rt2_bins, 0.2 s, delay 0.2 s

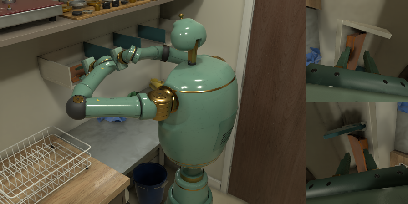R 530 38 1328, 92 0 -40, -40 0 -92, 35. L 531 224 1330, 91 0 -40, 40 0 91, 36. Base. Camera -600 1104 1919, 54 -70 -48, -79 -61 -1

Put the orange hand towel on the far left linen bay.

0 138 132 134 128 147 128 173 138 122 135 128 147 128 171 128 128 128
